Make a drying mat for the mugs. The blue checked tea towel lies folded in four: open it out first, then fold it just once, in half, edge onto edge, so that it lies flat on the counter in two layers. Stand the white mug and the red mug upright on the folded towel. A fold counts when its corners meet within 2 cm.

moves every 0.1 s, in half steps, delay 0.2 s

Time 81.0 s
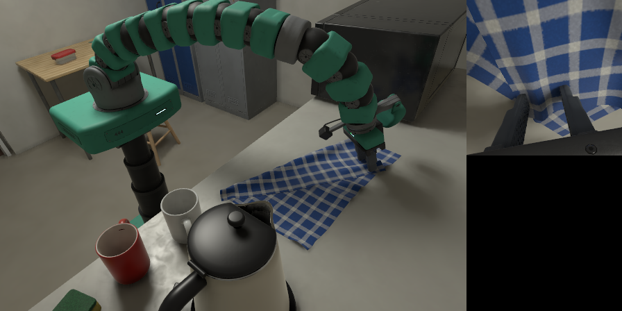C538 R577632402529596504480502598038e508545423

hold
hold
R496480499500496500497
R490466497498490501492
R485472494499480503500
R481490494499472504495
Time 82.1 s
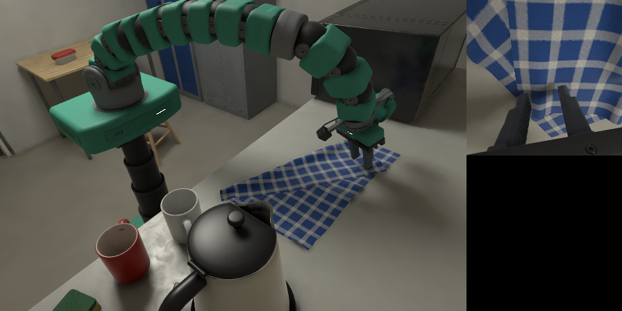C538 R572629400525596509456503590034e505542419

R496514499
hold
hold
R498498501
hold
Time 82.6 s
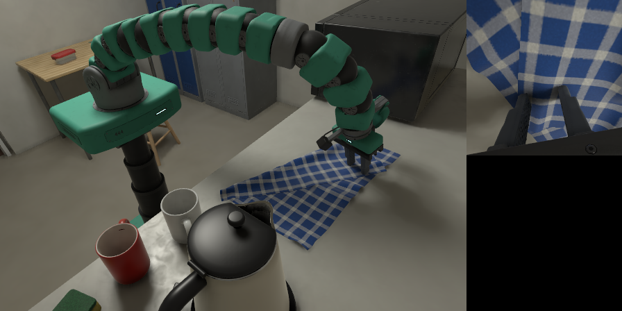C538 R570632399523597511448502586034e505545417

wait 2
R498498501
R498500501
hold
R498500501500500500490
R498502501500500500490
R498500501500500500490
R498500501500500500490
R498500501500500500491
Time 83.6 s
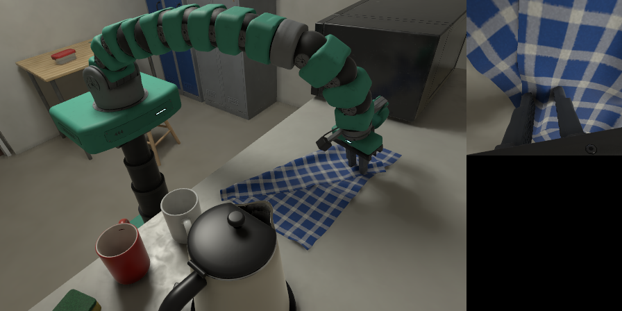C538 R570633399523597511448502586017e505545417

R500500500500500500492
hold
R499500503500500500495
R499500503
hold
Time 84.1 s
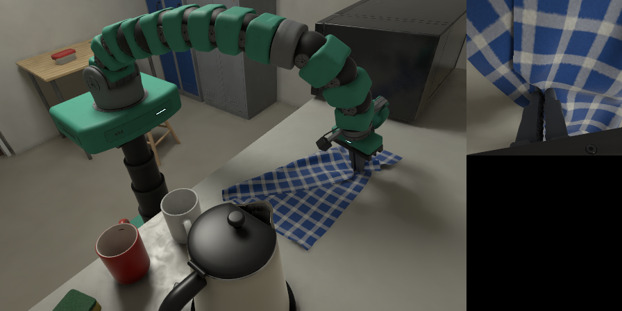C538 R570633399523597512449502586003e505545417

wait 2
R499484503
R498472505
R498464507
R498466505
R499476503
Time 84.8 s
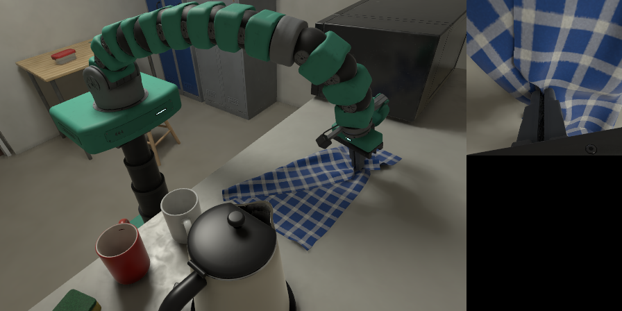C538 R570630400523597512449502586003e504543417

hold
hold
hold
hold
hold
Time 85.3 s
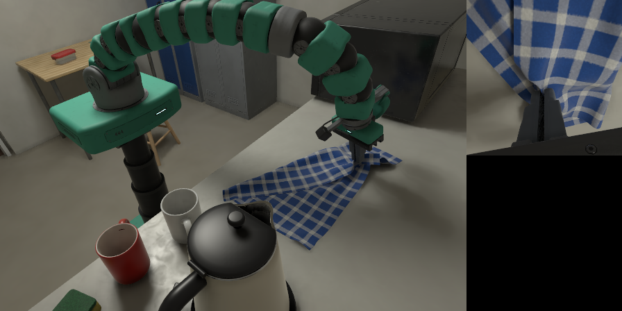C538 R570626400523597512449502586003e504540418

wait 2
R503514501
R504528501500500500537
R503522501
hold
R499498503
R501492502
R503462503500502500500
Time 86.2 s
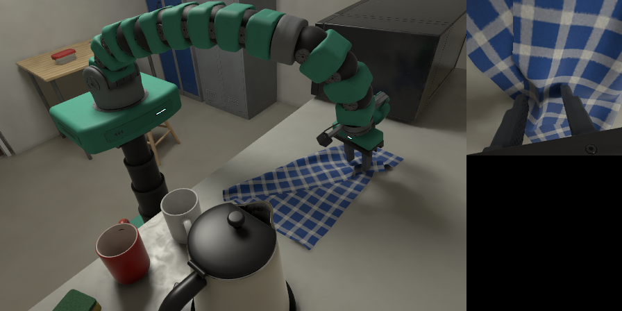C538 R570630400523597512448502586040e505544418

R509432508499506498490
R521444512500516494500
R532478514503526490481
R542502513504530488500
R545506514504532488492
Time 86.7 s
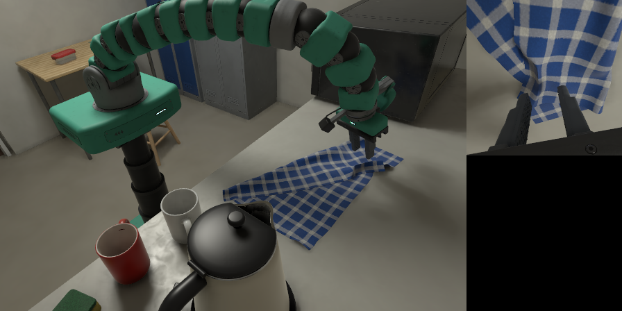C538 R573621402526596510454503589030e504537420

R546506516502532487500
R550506517502532487494
R548504515502534487500
R545502514502532487500
R527500510501518491500
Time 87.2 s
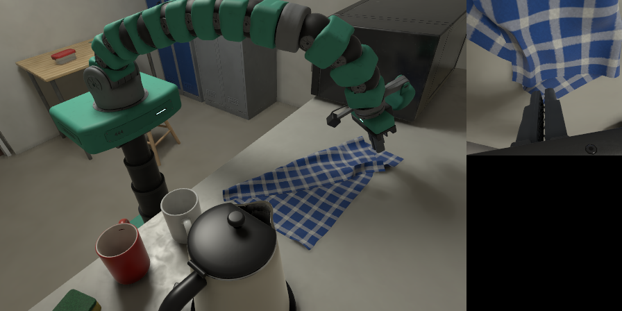C538 R585623405537593505482502598004e508541425

R510496505
hold
R501496502499500498500
R502502499
R511522501500502494500
